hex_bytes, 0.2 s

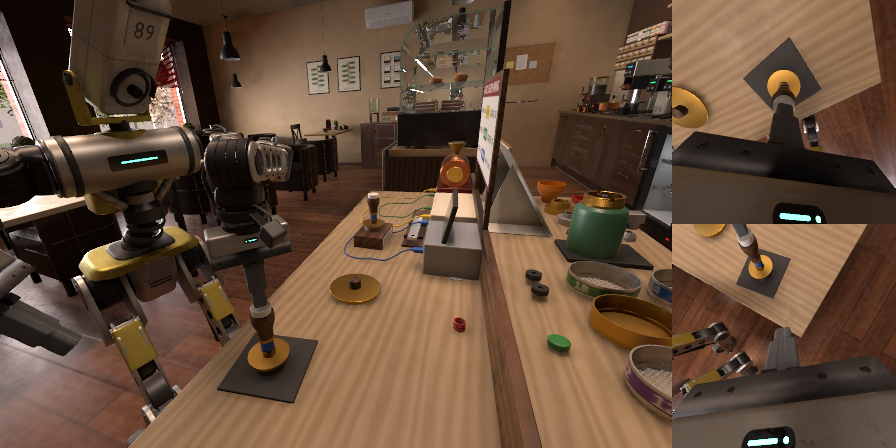R -328 230 276, 54 82 21, 36 0 -93, 0. L -137 268 399, 0 100 0, -90 0 -44, 0. Base. Camera 406, -2 36 93, 100 6 0

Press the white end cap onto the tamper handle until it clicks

800800800800800800FFF8007FF80A800800800FFE800800800
